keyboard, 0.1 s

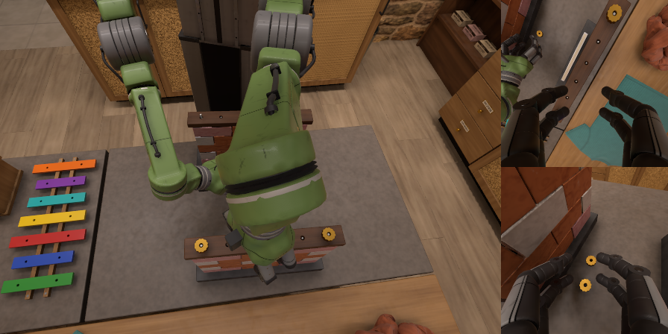R -7 699 348, 64 67 37, 50 0 -87, 35, tips 19 -26 147, 18 26 147, -18 26 147, -18 -26 146. L 22 448 98, 0 100 0, 55 0 -84, 49, tips 18 33 147, 18 -33 147, -18 -32 146, -18 32 146. Base. Camera 782, 2 88 48, 100 -2 0

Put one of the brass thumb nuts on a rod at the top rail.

R> a1 f3 L> x1
